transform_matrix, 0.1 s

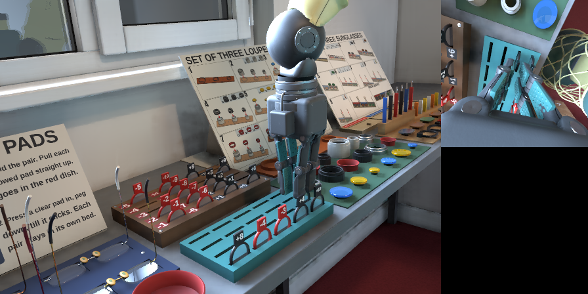R 496 -69 37, 1 0 -100, -99 10 -1, 13. Camera 198 463 294, 63 -72 -30, -77 -64 -8
matrix: -0.101 -0.995 0.005 0.496 -0.995 0.101 -0.001 -0.069 0.000 -0.005 -1.000 0.037; gripper: 0.013

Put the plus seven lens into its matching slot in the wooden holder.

gripper: 0.000
